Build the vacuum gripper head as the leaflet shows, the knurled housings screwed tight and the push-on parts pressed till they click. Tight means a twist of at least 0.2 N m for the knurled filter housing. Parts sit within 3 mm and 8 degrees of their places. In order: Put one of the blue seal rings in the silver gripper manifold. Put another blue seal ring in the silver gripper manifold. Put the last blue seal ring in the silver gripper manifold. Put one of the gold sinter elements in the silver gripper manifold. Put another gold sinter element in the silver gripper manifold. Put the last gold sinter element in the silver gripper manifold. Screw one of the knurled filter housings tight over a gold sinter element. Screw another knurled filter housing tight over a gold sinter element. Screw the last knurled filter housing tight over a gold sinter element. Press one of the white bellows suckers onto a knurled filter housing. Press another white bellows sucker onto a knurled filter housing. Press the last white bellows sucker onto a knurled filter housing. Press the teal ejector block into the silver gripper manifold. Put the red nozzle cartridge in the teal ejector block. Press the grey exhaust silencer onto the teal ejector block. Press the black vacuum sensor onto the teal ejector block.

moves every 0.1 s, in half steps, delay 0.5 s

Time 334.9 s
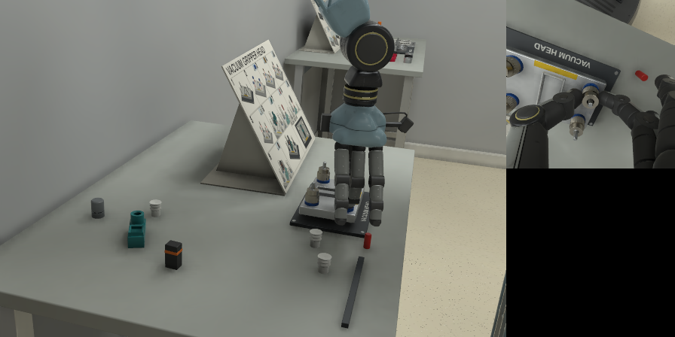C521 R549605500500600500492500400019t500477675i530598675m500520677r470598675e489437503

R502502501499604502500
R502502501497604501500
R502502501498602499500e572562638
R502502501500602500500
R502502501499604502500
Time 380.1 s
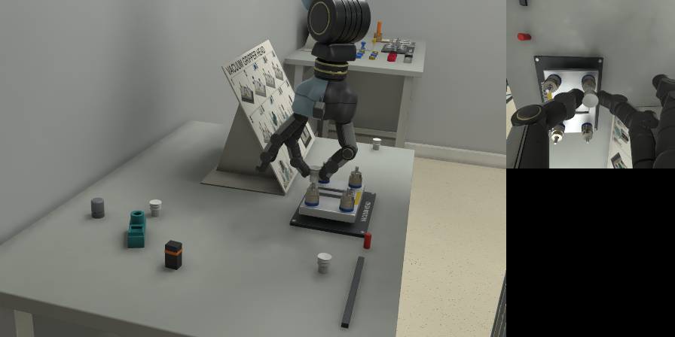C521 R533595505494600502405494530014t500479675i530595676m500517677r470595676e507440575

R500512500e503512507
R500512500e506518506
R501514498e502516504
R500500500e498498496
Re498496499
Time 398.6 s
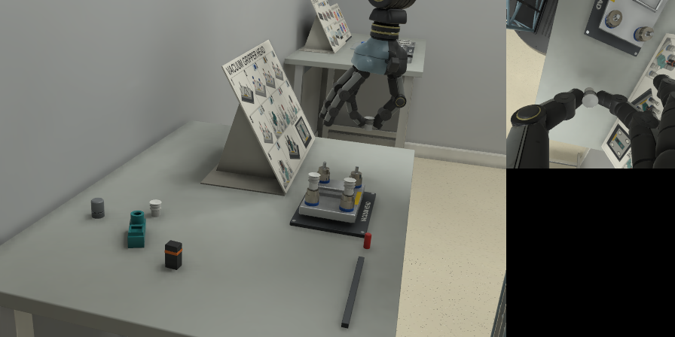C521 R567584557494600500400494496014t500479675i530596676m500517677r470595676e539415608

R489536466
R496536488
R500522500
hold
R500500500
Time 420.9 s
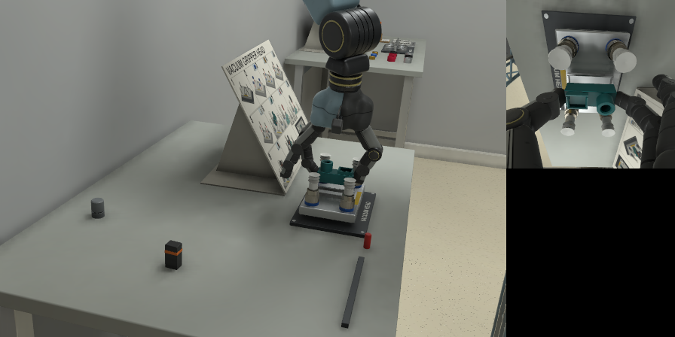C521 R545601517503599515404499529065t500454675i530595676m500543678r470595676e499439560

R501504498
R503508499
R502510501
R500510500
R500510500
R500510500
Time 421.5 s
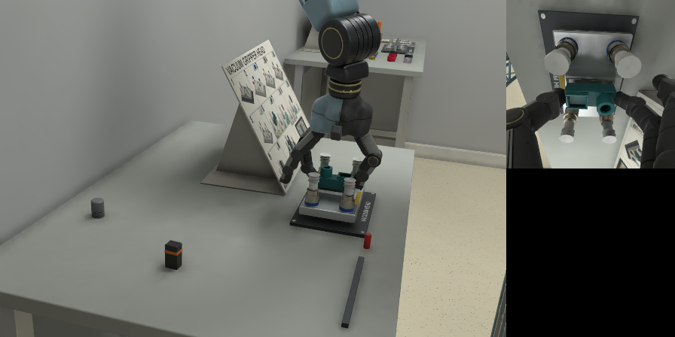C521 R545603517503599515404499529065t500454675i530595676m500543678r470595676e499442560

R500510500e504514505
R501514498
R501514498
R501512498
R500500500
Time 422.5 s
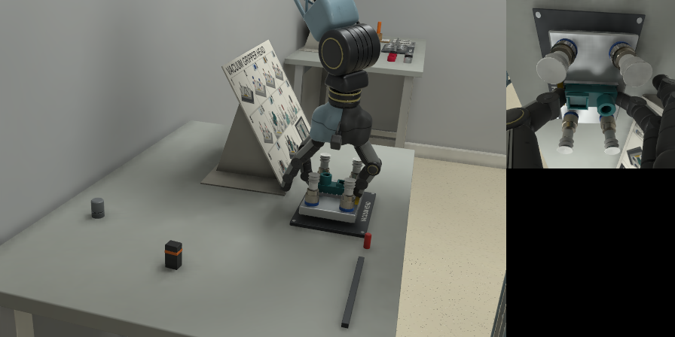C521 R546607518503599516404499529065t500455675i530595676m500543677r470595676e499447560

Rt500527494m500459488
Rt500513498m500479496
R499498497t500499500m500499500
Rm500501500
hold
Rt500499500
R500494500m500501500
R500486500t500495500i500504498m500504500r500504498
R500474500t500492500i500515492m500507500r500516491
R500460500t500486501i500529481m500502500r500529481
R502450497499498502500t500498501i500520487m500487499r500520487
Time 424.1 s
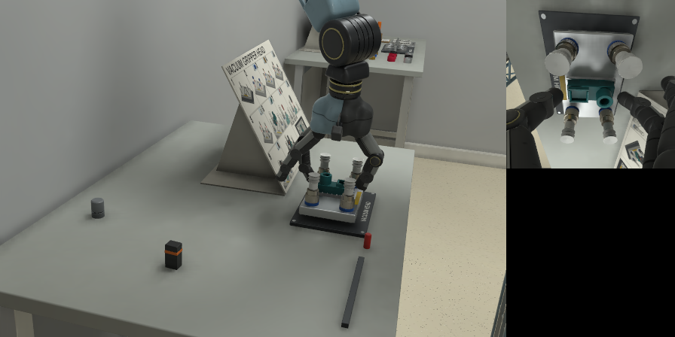C521 R545602517503599515404499529082t500445676i530610668m500551678r470610668e499441560

R536500402491490506500m500494500e486570452
R523500403489492505500t500512499i500496503m500481498r500495505e486554445
R507506406489492505500t500502500i500499500m500501500r500501500e486542441
R495522427492494504500i500501499r500501499e491540451
R490538453493496503500m500511501e498540470
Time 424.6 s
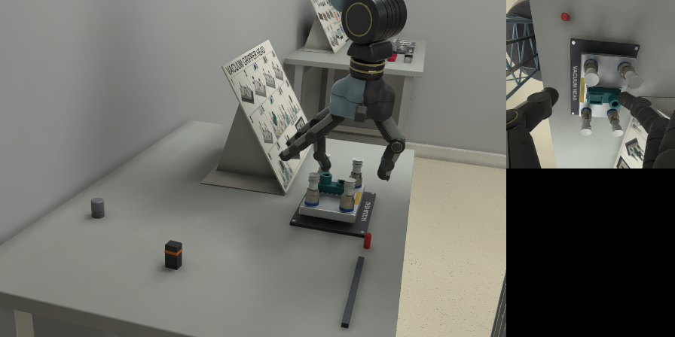C521 R552592503499599511403497524086t500442676i530625657m500551678r470624657e497441555

R493544478r500502498e503538488
R497540493r500504497e506534499
R500524500e505522503
R500508500r500502498e502508504
Re502502501
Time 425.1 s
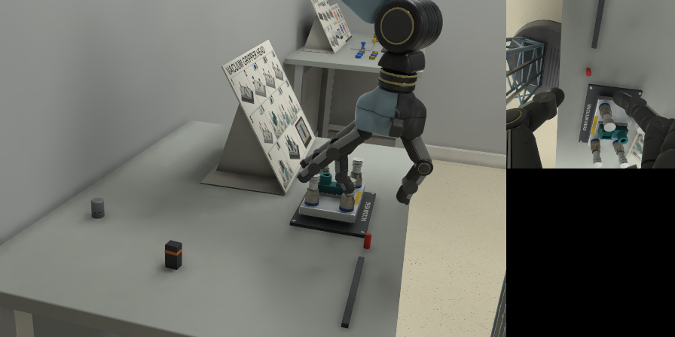C521 R556594479494600503402493517075t500448676i530623658m500547678r470623658e494455541

hold
Rt500502500m500498500
R501506506t500505500m500495500
R503512509t500509500m500491500
R505518511t500511500m500489500
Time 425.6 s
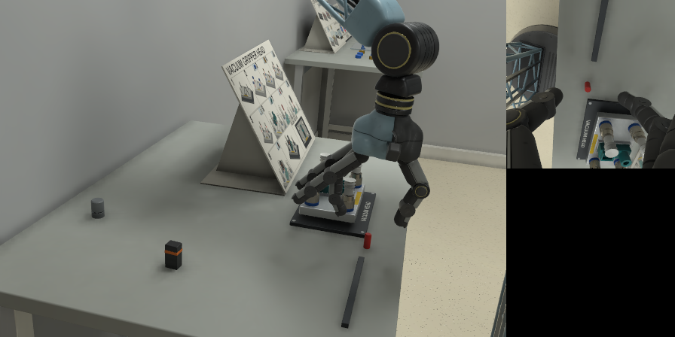C521 R555602476493600501402493517081t500447676i530625657m500551678r470625657e494462539

R505520511t500512500m500489500
R503522507t500512500m500489500
R501524503t500512500m500489500
R499524502t500512500m500488500
R500522500t500503499m500496499r500499501e506520499
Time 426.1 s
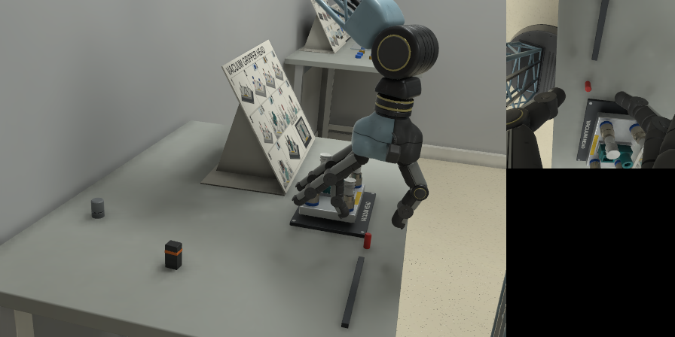C521 R555604477493600501402493517069t500452676i530625657m500545678r470625656e495463540

R500518500t500511497i500496504m500483495r500495504e506518499
R500514500t500503500i500499500m500498500r500499500e504514501
R499510502t500504501i500501499m500499502r500501499e503508499
R500508500t500505499i500500499m500494499r500501500e503508499
Rt500515495i500494505m500477491r500496504e502506501
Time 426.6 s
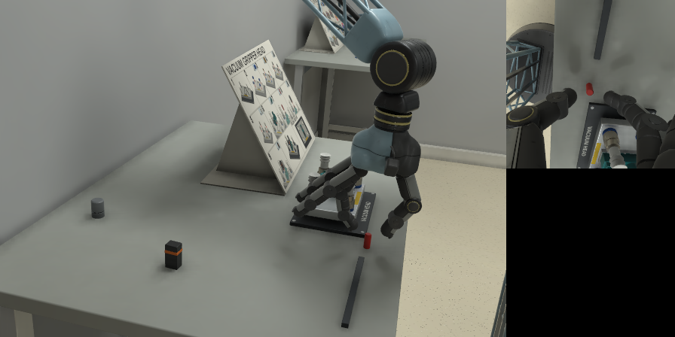C521 R556610478493600501402493517036t500469676i530625657m500528678r470625657e496467540

Rt500502500i500501500m500498500r500501500
Rt500496502i500503498m500510504
Rt500493503m500515505
Rt500495501m500508502
Rt500498500m500502500
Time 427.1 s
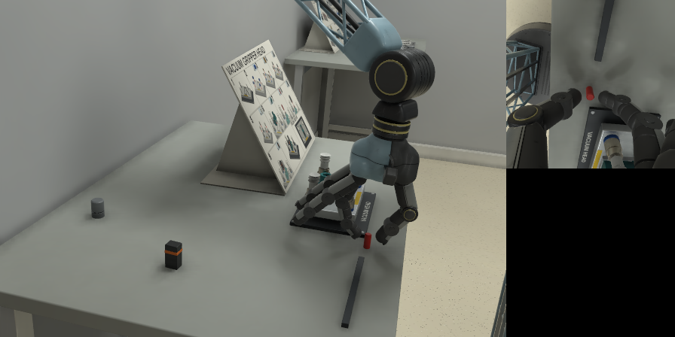C521 R556613478493600501402493517019t500476675i530623658m500518676r470624658e496470540

Rt500503500m500496500
R499502502t500507500m500492500
R497502501t500510500m500494500
Rt500505500m500494500
Rt500505500m500494500
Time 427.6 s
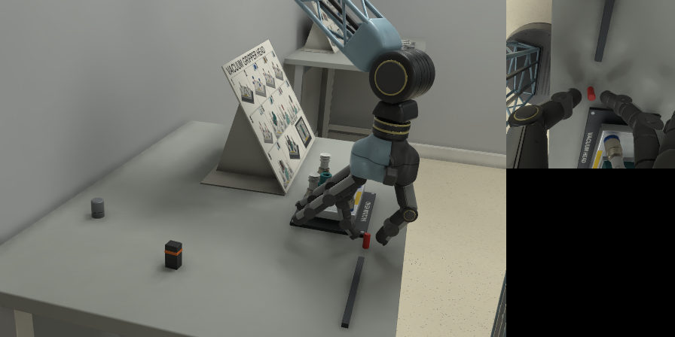C521 R556613478493600501402493517027t500474676i530625657m500525678r470624658e496471540

Rt500504498i500499501m500492497r500500499
Rt500512495i500496503m500481491r500497502
R499496502t500518492i500492506m500472486r500494505
R499492502i500493506m500475487r500493505
R500480500i500492506m500475488r500494504
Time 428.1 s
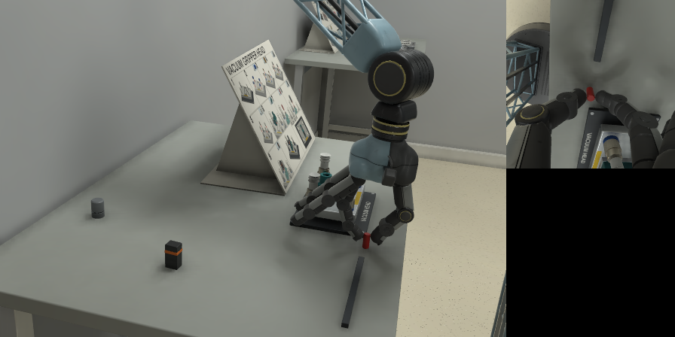C521 R555613478493600501402493517011t500482676i530625657m500517678r470624658e496470540

R500466500i500492506r500496503
R499450502i500492506m500476488r500499500
R497436508t500516493i500492505e493446514
R493418517i500492505m500476489r500501499e495426523
R488410533t500515493e498406532
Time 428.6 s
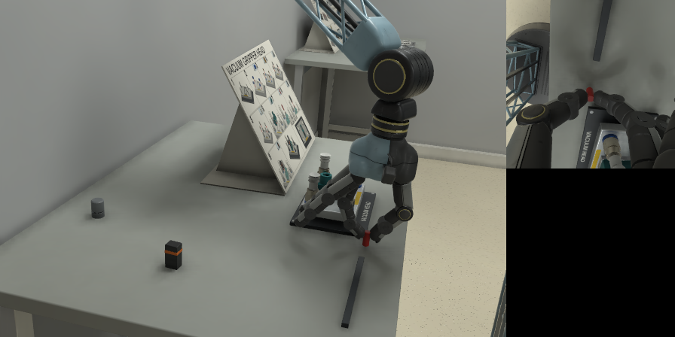C521 R555612478493600501402493517006t500484675i530618663m500513677r470612668e496470540

R481418557i500494503m500477489e506394552
R473436578e516394573
R467460598e532406586
R463484607i500496502e538418587
R463500607e542432582
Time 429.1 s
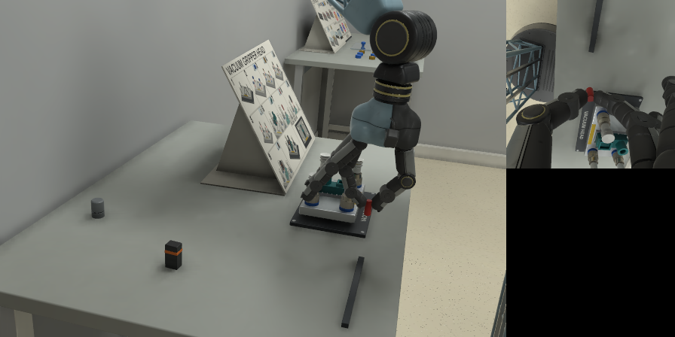C521 R554596481493600501402493517006t500484675i530605672m500513677r470603673e495457543

R464508598e540448570
R469520583i500497501e531470554
R478532562e522500536
R488538533e510524521
R497536512
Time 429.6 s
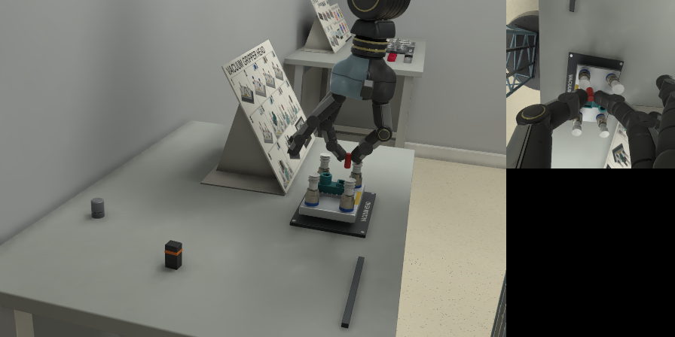C521 R546584503493600501402493517006t500485675i530599675m500513677r470603673e500432562

R500522500
hold
hold
hold
R500502500
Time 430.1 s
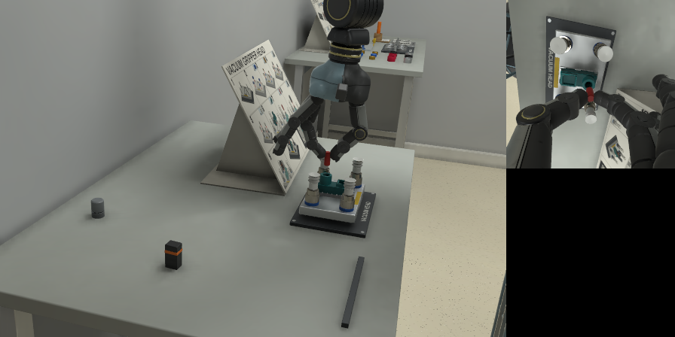C521 R540591519494600501402494517006t500485675i530595676m500513677r470603673e507427575

R500506500
R500508500
R500510500
R502510501
R502510501
R500510500
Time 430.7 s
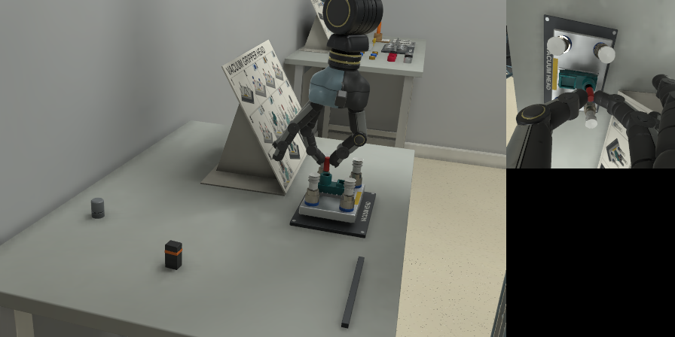C521 R541593519493600501402493517006t500485675i530595676m500513677r470603673e507431575

R500510500
R500510500
R502510501
R502508501
hold
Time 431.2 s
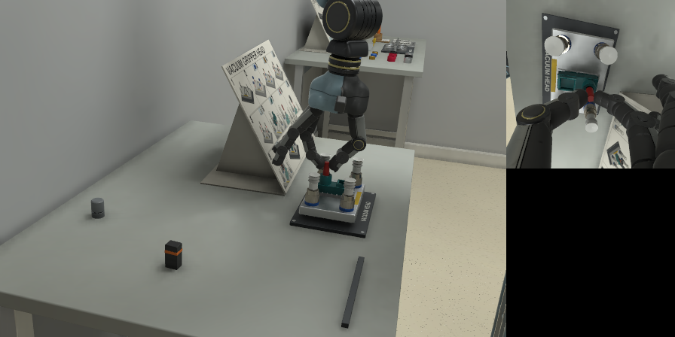C521 R541596519493600501402493517006t500485675i530595676m500513677r470603673e507433575

hold
R500498500t500514494m500479490r500505497
Rt500506497m500490496r500502499
Rt500499500m500499500r500499500
Rm500501500r500498501
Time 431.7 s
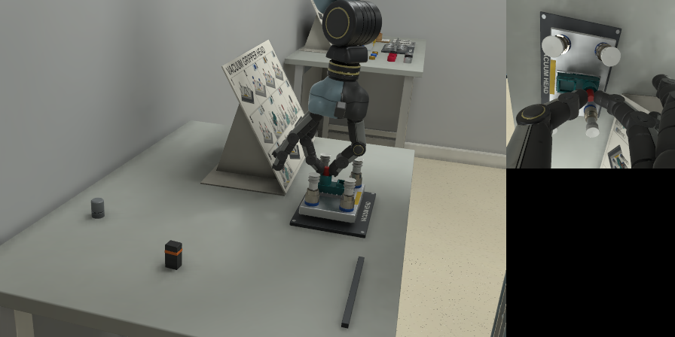C521 R541598519493600501402493517006t500485675i530595676m500513677r470603673e507436575

hold
R500498500t500499500r500497502
Rt500498500i500504498m500502500r500501500
R500496500t500493500i500508496m500506500r500506496
R500486500t500489500i500516491m500511500r500514490
R496476499500498500500t500488500i500516490m500512500r500511492
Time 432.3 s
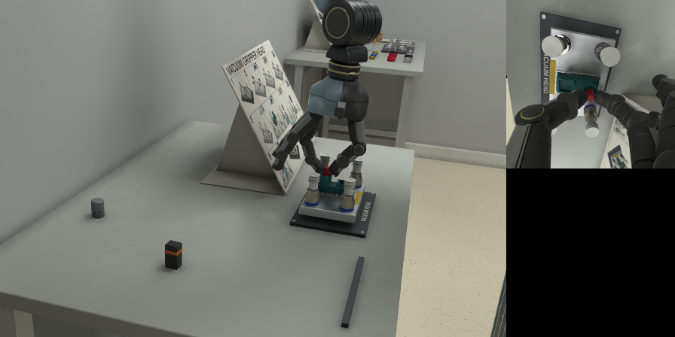C521 R541598519493600501402493517009t500483675i530595676m500515678r470603673e507436575

R479468496500494500500i500516489r500517487
R458468491500488500500i500512491e485440464
R434476488500480500500i500509494r500510492e476432441
R414486484501474498500i500506495e471434421
R401492483501472498500i500504497r500505496e469438405
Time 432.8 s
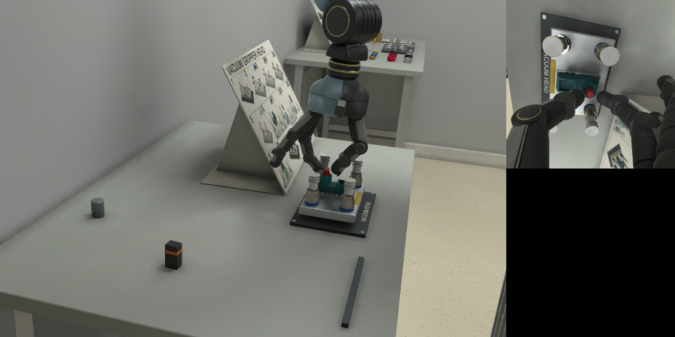C521 R541597519493600501402493517021t500477675i530603672m500521678r470606672e507434575

R394494483501470498500
R391496481500468500500t500500501i500504496r500505496
R390498478500468500500i500502498
R390500478500468500500
R389500480501468498500i500503497r500502498
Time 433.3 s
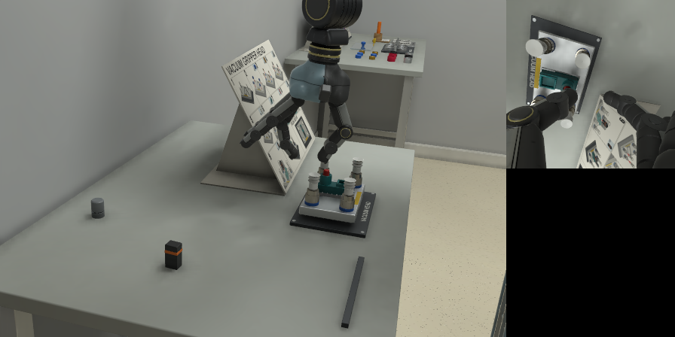C521 R528590517493600500400493503037t500469675i530623658m500529678r470619662e502420563

R391500481501468498500
R391500481500468500500
R391500481500470500500
R391498481500470500500
R392498479502468501500
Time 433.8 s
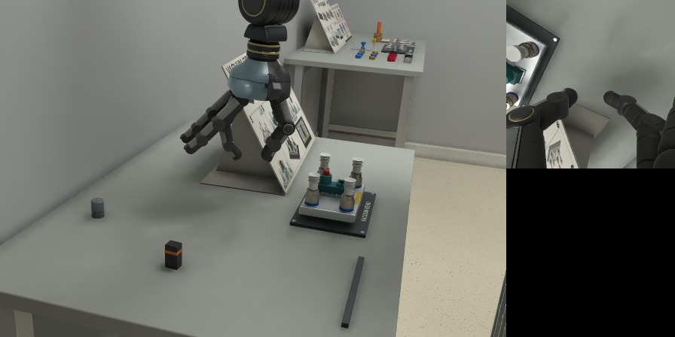C521 R500590512494600498403494475038t500468676i530623659m500530678r470623659e496408536

R392500479502468501500
R392500479502468501500
R392502482502470501500e495540453
R397510482502470501500e493552464
R402522481500472500500e491564477
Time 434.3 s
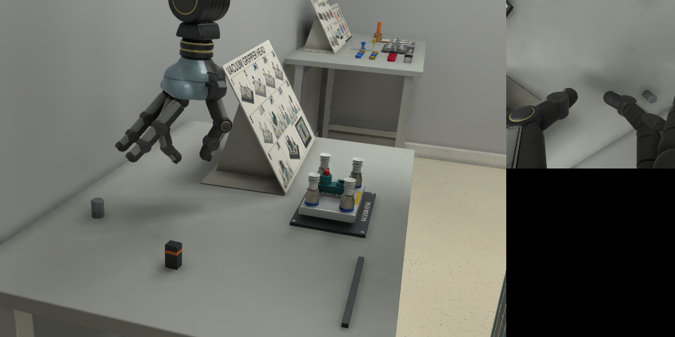C521 R471590507496600497414495449038t500469676i530623659m500530678r470623659e493407510

R422538487499478502500e490570493
R448548492499486502500
R475550498501492503500
R491542499
R500524500
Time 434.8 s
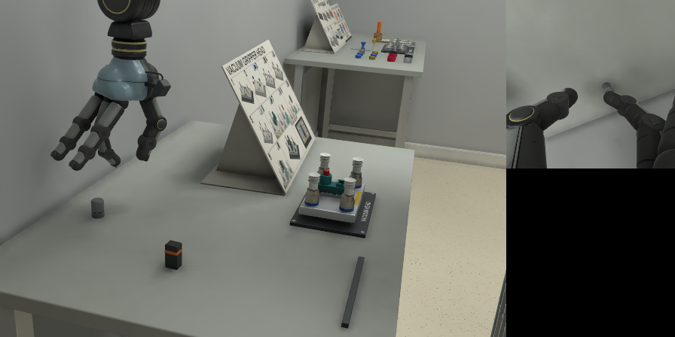C521 R443591501498600497432496427038t500469676i530623659m500530678r470623659e492416496

R502508501
hold
hold
R500510500
R500522500
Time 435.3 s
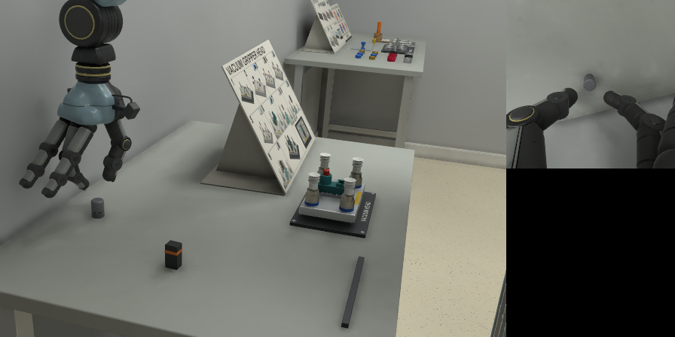C521 R431602499498600497442497419038t500469676i530623659m500530678r470623659e490433494

R500532500
R497534501
R500534500
R500528500
R500522500
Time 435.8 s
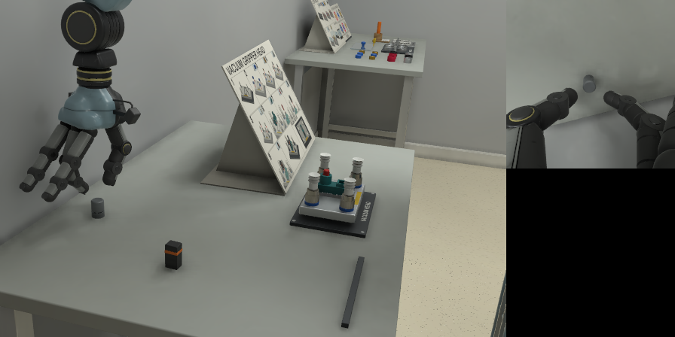C521 R431603499497600497442496419038t500469676i530623659m500530678r470623659e490434495

R500514500
hold
hold
R500500500
hold
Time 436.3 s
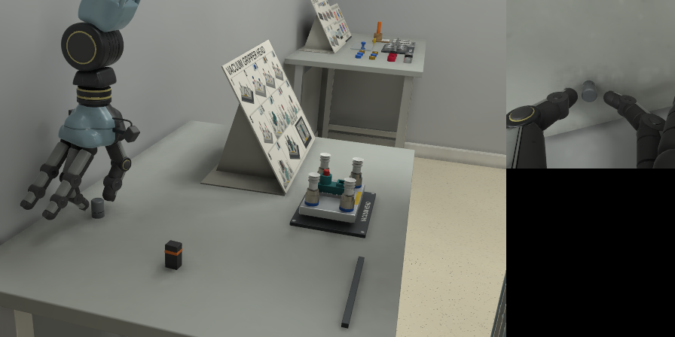C521 R430611499498600497442496419038t500469676i530623659m500530678r470623659e490442495

Rt500503500i500502498m500498500r500502498
R502502501t500506500m500495500
R503502499
R503502499t500506500m500495500
Rt500506500m500495500
Rt500506500m500495500
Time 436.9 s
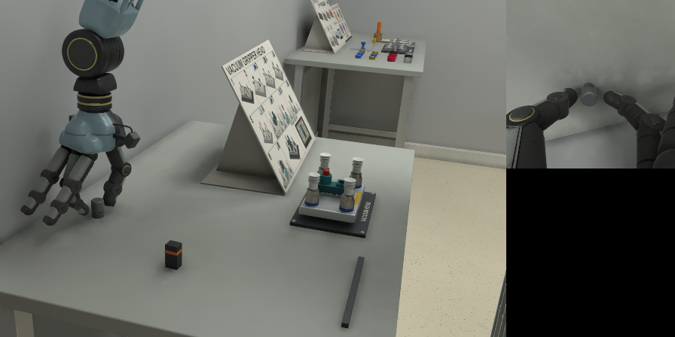C521 R430614499497600497442496419038t500469676i530623659m500530678r470623659e490444495

Rt500506500m500495500
Rt500505498m500494498r500502498
Rt500514494i500499500m500479491r500499500
R500498500t500522489i500496503m500465482r500496503
R502494501t500525488i500493505m500461480r500493505
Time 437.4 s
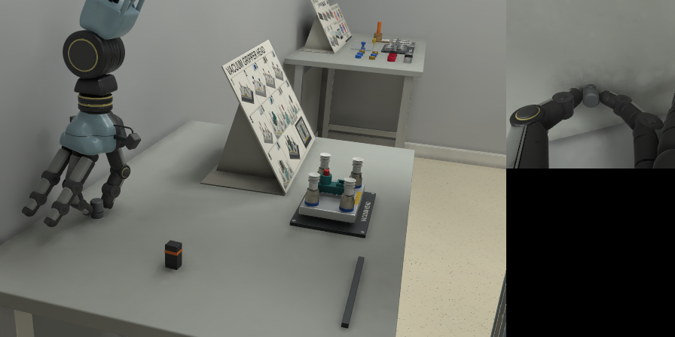C521 R431614499497600497442496419022t500477676i530622660m500523678r470622659e490445495

R502482501i500494504r500494504
R502470501i500497502r500497502
R504452501i500499500r500499500
R515440503
R534428506e503416502
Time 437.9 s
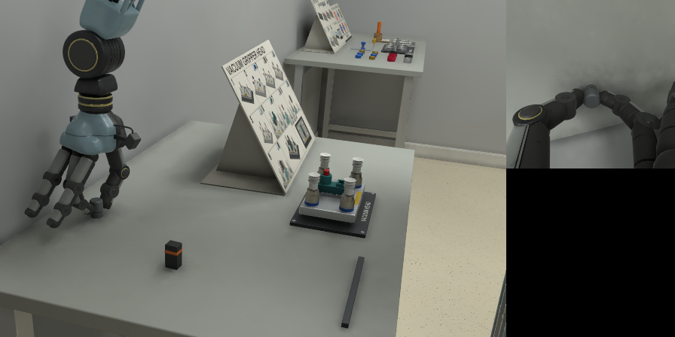C521 R431614499497600497442496419017t500480675i530615665m500521677r470615665e490444495

R556422510e508402506
R572422514e512398515
R584430517e516402520
R595438519
R601446518
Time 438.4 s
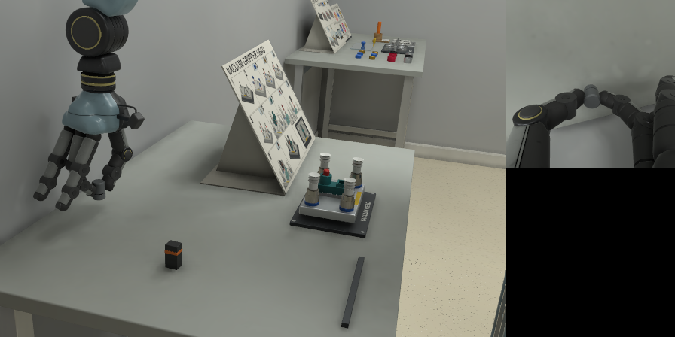C521 R432605499497600497442496419017t500481675i530604673m500521677r470604673e490434496

R602452519
R604458521
R606464522
R608468521
R608472521
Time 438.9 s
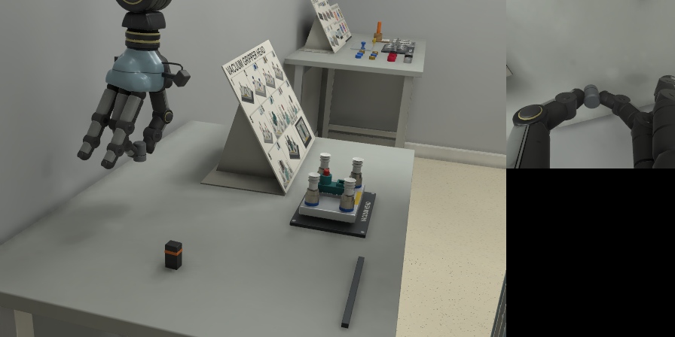C521 R454585503496600497442495419017t500481675i530602674m500521677r470603674e493408501

R608474521
R613482522
R614486523
R615492521e509500570
R613498522e506510571
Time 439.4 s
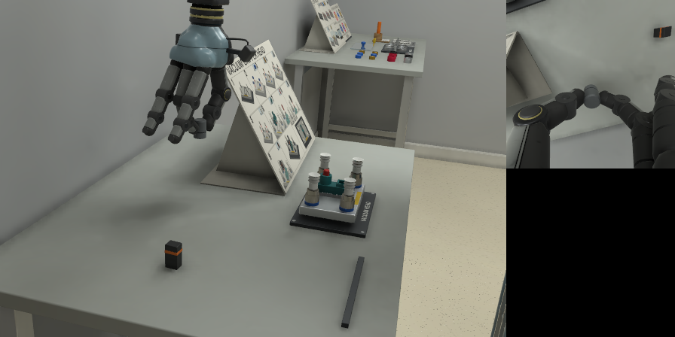C521 R481574508497600497442496419017t500481675i530602674m500521677r470603674e499392512

R613508522
R612516519
R605530519
R593544518
R568558514e483594551
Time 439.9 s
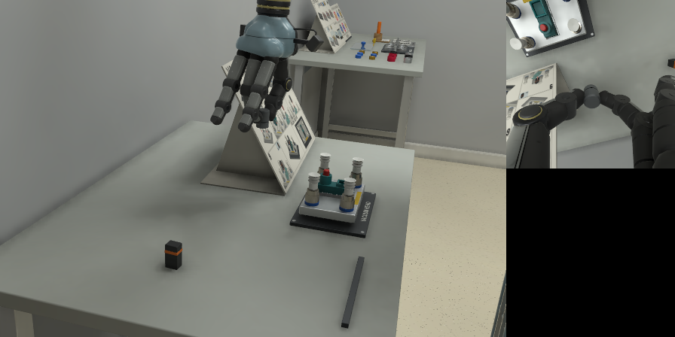C521 R510570514497600497442496419017t500481675i530602674m500520677r470602674e502387528

R541564508
R519558503
R506544502
R500524500
hold
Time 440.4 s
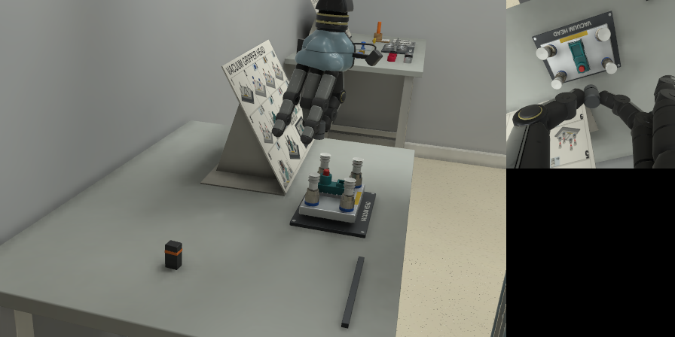C521 R537578519497600497442496419017t500481675i530602674m500520677r470602674e500400544

hold
hold
R502504501
R503508502
R503510502
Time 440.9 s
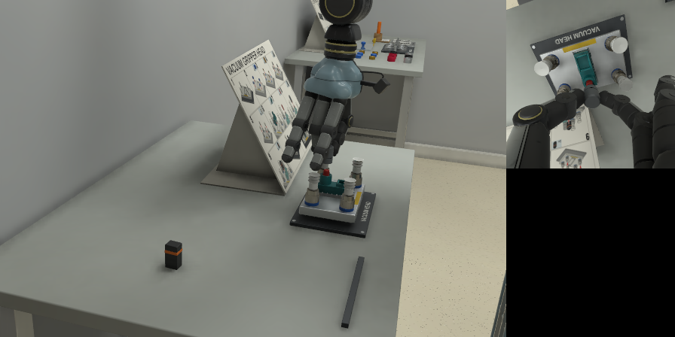C521 R540589519497600497442496419017t500481675i530602674m500520677r470602674e497417549

R502510501
R502512501
R500512500
R500512500
R500510500
R500510500
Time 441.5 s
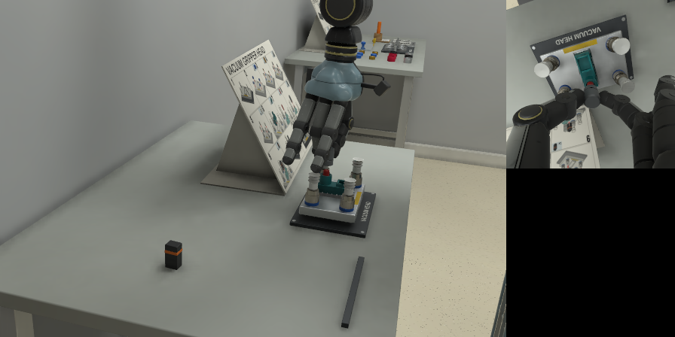C521 R541590520498600497442496419017t500481675i530602674m500520677r470602674e497419550

R500510500
R500512500
R500512500
R500512500
R500512500
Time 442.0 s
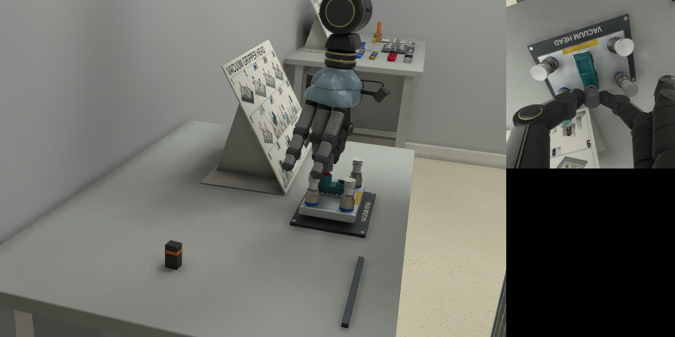C521 R541593520497600497442496419017t500481675i530602674m500520677r470602674e497422550

R500516500
R500500500
hold
hold
hold
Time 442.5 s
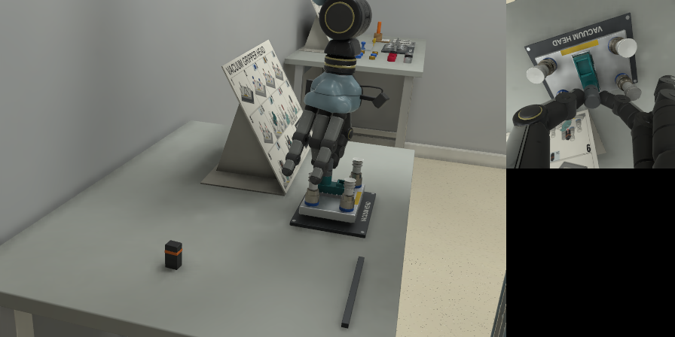C521 R541596520497600497442496419016t500481675i530602674m500521677r470602674e496425550

hold
hold
hold
R500502500
R500504500
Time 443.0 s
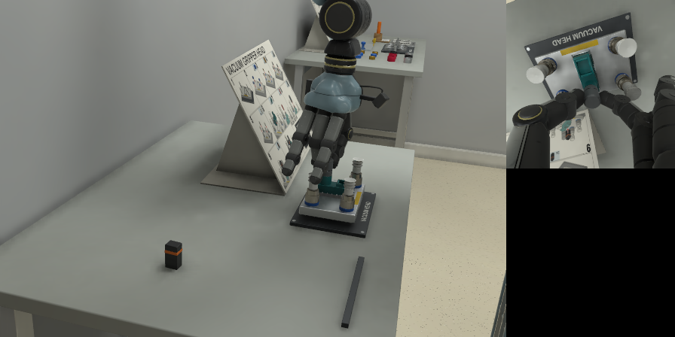C521 R541596520497600497442496419017t500481675i530602674m500521677r470602674e496425550

R500506500
R500508500
hold
R500510500
R500512500
R500512500
R500500500
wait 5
R500500500t500513495i500503498m500479492r500503498
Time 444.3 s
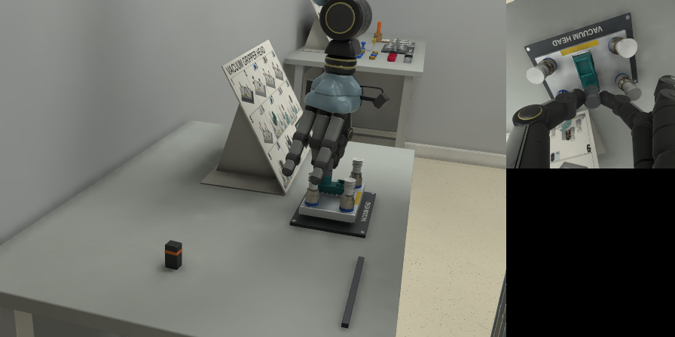C521 R541596520497600497442496419016t500481675i530602674m500521677r470602674e496425550

Rt500501500i500501500m500499500r500501500
Rt500499500m500501500
R500500500
R500498500t500500499
R500496500t500499500m500501500
R500486500t500494500i500505497m500504500r500505497
R500474500t500491500i500513491m500506500r500513491
R495458497i500515489r500515489
R487450487500498500500t500496500i500509493m500501500r500509493
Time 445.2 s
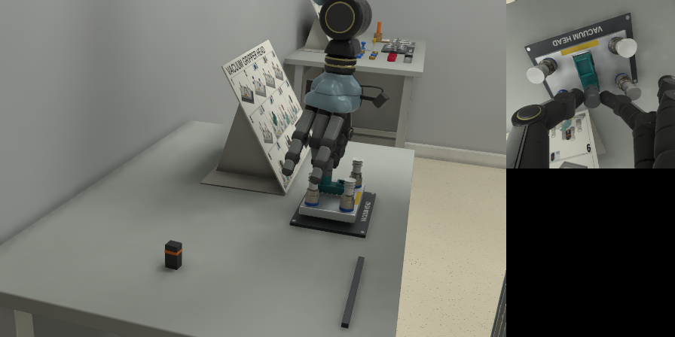C521 R541596520497600497442496419021t500479675i530603674m500523678r470603674e496425549

R464456467500496500500
R443470445498494499500i500505496r500505496
R425484432500494500500i500512490e491456408
R420494426500492500500r500512490e491464401
R418498424500492500500i500508493e494474393
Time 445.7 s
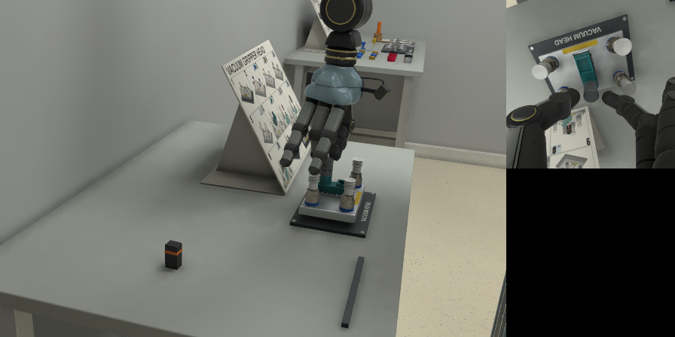C521 R541592520497600497442496419032t500472675i530610669m500527678r470611669e497419548

R417500422500492500500r500508493e496472397
R416500423500492500500r500502498e501478400
R418500424500492500500e506482401
R420498426499494502500e508484400
R421500424499494502500e511490400
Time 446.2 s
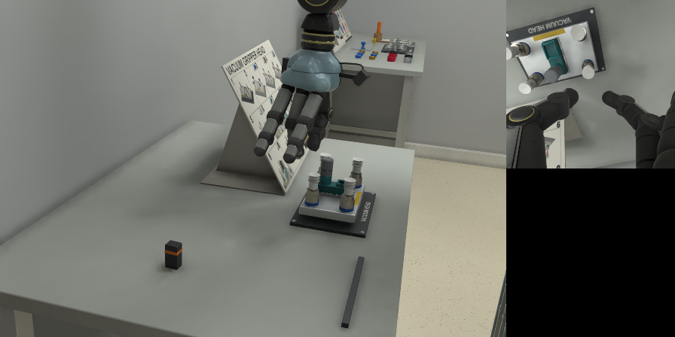C521 R526584506497600496446496416034t500470675i530622660m500527678r470617663e495405529

R418500424500492500500
R416500423500492500500
R416502423499492502500
R420508426499492502500
R424522431500492500500
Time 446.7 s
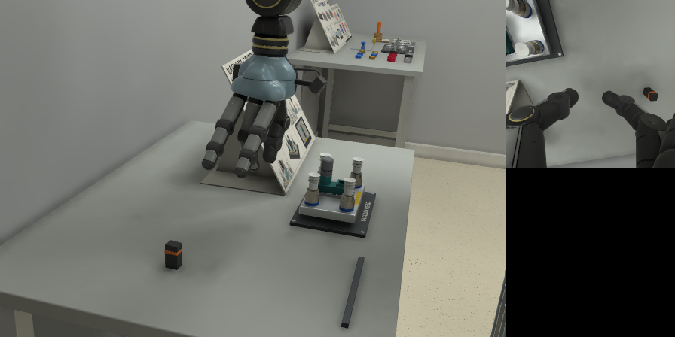C521 R504584486498600496452496413034t500470675i530624657m500527678r470624658e496400502

R432538436500494500500
R451554454499496502500
R469560475
R487554491
R497542498
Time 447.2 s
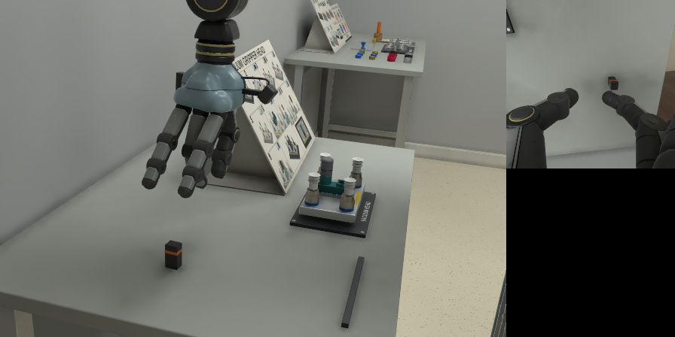C521 R483585466498600495458495409034t500470675i530624657m500527678r470624657e500401477

R502522501
R502508501
hold
R502500501500498500500
hold
